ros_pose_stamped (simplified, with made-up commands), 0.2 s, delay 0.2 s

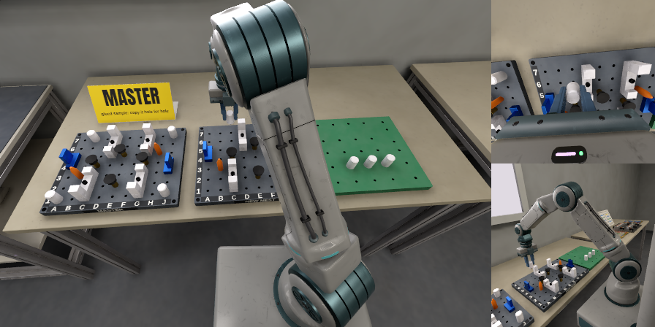R 565 193 123, 0 0 -100, 5 -100 0, 25. Base. Head -1 54. Camera -4 149 647, 58 -1 -81, -1 -100 0
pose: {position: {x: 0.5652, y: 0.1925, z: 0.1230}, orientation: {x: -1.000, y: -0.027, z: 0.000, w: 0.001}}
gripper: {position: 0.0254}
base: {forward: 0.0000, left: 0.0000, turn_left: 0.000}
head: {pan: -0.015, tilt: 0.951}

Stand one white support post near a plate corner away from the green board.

pose: {position: {x: 0.5831, y: 0.2339, z: 0.0758}, orientation: {x: -1.000, y: -0.027, z: -0.002, w: 0.004}}
gripper: {position: 0.0003}
base: {forward: 0.0000, left: 0.0001, turn_left: 0.000}
head: {pan: -0.017, tilt: 0.949}
